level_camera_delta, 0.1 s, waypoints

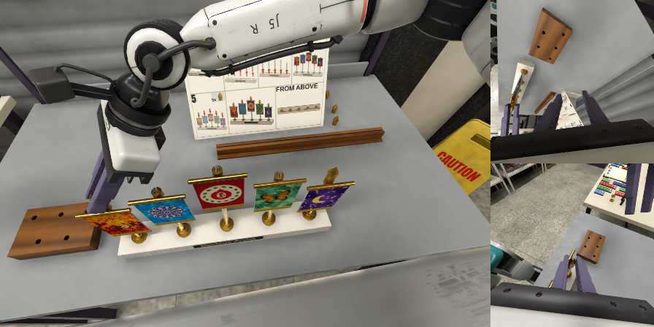R -236 331 162, -57 77 -29, -44 0 90, 17. L -472 290 243, 45 74 50, -75 0 66, 51. Base. Head -10 55. Camera 553, 0 82 57, 100 0 0

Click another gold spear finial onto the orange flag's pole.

R500500500500500500524 L500500500 B500500500 E503499
